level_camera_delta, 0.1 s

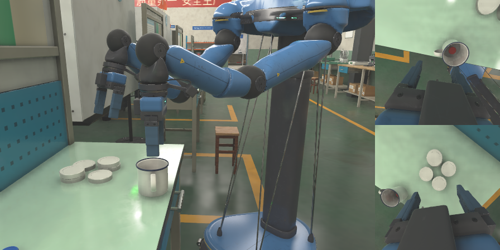R -256 195 893, -20 96 -21, -66 3 75, 94. L -77 229 673, 0 100 0, 4 0 100, 75. Camera 381, 0 26 97, 100 0 0

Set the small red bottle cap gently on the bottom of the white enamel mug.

R500500501 L502494492500500500519
